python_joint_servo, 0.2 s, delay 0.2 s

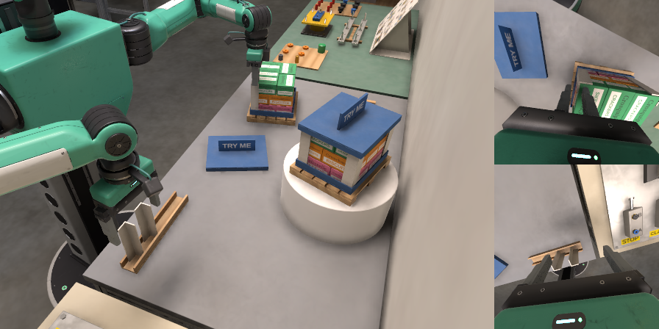R joints 113 47 -101 116 -74 89 -115, 501 -194 226, 0 0 -100, 4 -100 0, 103. L joints 88 101 -80 126 95 -96 49, 357 504 171, 0 0 -100, -39 92 -1, 22. Torso joints 591. Base. Camera 935 -477 778, -40 64 -66, 85 53 0
right.servo_j([1.972, 0.819, -1.766, 2.023, -1.289, 1.546, -2.008])
right.gripper.move(0.103)
left.servo_j([1.543, 1.759, -1.395, 2.206, 1.664, -1.681, 0.855])
left.gripper.move(0.022)
torso.move(0.591)
base.move(0.000, 0.000, 0.000)

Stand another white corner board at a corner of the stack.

right.servo_j([2.003, 0.945, -1.753, 2.014, -1.278, 1.618, -2.129])
left.servo_j([1.547, 1.613, -1.324, 2.314, 1.716, -1.733, 1.090])
